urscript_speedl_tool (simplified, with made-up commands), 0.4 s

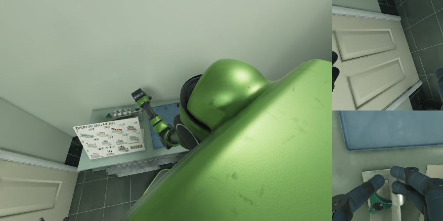R -193 776 566, 3 100 -5, 25 -5 -97, 8, tips 0 -13 146, 12 12 146, -12 12 147. L -570 809 -163, -65 71 28, 65 71 -27, 126, tips 0 75 145, 12 -74 147, -12 -74 147. Base. Head -52 55. Camera 919, 0 82 57, 100 0 0

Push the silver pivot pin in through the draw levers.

right: speedl(in_tool([-0.028, 0.003, 0.001, 0.00, 0.00, 0.00]), a=5)
right: rq_move(239)
right: set_thumb([0.000, 0.000, 0.000])
right: set_index([0.000, 0.000, 0.000])
right: set_middle([0.000, 0.000, 0.000])
left: speedl(in_tool([0.000, 0.000, 0.000, 0.00, 0.00, 0.00]), a=5)
left: rq_move(0)
left: set_thumb([0.000, 0.000, 0.000])
left: set_index([0.000, 0.000, 0.000])
left: set_middle([0.000, 0.000, 0.000])
set_base([0.000, 0.000, 0.000])
set_head([0.00, 0.00])
